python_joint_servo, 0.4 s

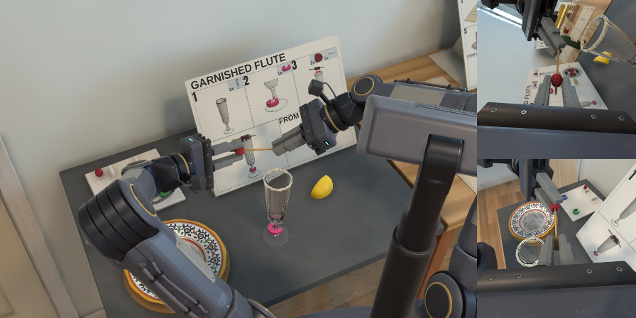R joints -2 25 23 98 31 45 97, 455 56 241, 7 82 -57, 100 -9 0, 9. L joints 40 16 25 113 66 62 -21, 463 148 239, 39 -91 -17, -34 3 -94, 18. Torso joints 455. Base. Camera -421 273 1150, 68 -10 -72, -17 -99 -2
right.servo_j([-0.029, 0.432, 0.405, 1.719, 0.535, 0.777, 1.685])
right.gripper.move(0.009)
left.servo_j([0.701, 0.277, 0.436, 1.971, 1.151, 1.083, -0.360])
left.gripper.move(0.018)
torso.move(0.455)
base.move(0.000, 0.000, 0.000)

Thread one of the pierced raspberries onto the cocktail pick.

right.servo_j([-0.031, 0.433, 0.404, 1.717, 0.531, 0.779, 1.688])
right.gripper.move(0.000)
left.servo_j([0.657, 0.274, 0.465, 2.017, 1.206, 1.008, -0.390])
left.gripper.move(0.016)
